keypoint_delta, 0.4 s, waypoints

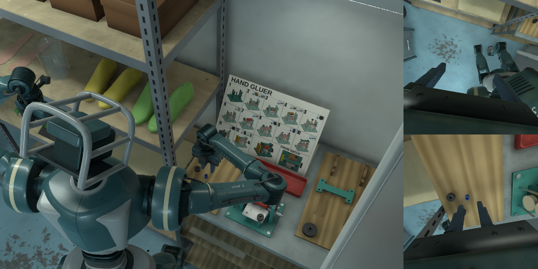R -6 1331 883, 0 100 -1, 88 0 -48, 30. L -515 989 813, 0 100 0, 88 0 -47, 110. Base. Camera 1421, -2 79 62, 100 2 0

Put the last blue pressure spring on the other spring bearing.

R492567507500499502500499502 L500500500
